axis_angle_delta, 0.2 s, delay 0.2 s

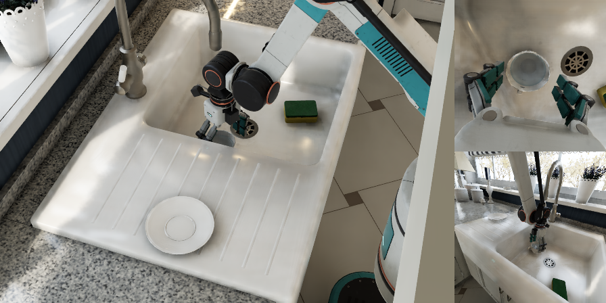R 611 -158 758, 0 0 -100, -50 -87 0, 107. Camera 240 846 1948, 22 -62 -76, -95 -33 -1

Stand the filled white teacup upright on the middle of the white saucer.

position: 0.8 0.0 -2.8; rotation: 0.07 -0.98 0.18 0.1
